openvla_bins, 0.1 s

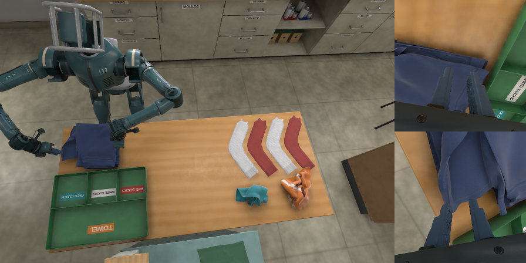R -781 119 1218, 31 33 89, 95 -14 -28, 26. L -418 64 1187, -25 39 89, 12 92 -37, 22. Base. Camera 1323, 8 -38 -92

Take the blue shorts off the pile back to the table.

129 124 124 130 128 140 60 128 128 128 128 128 128 50 128 128 128
